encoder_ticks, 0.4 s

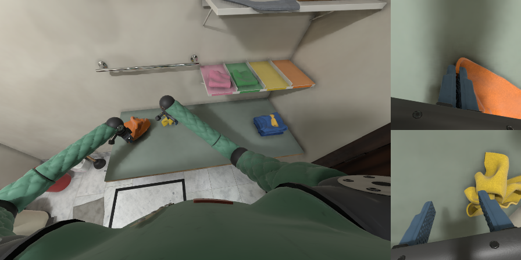R joints 30 8 -46 97 19 -103 93, 732 64 893, 21 0 -98, 69 71 15, 62. L joints 23 52 -46 104 50 -80 -10, 665 373 807, 8 0 -100, 75 66 6, 3. Torso joints 854. Base. Head -9 54. Camera 134 -6 1603, 57 -9 -82, -15 -99 0
2391,2144,1530,3153,2261,875,3102,62,2315,2645,1526,3234,2611,1135,1936,3,854,0,0,2048,1950,2667

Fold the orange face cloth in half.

2391,2144,1530,3152,2261,875,3102,62,2313,2649,1525,3238,2609,1141,1927,3,854,0,0,2048,1949,2666
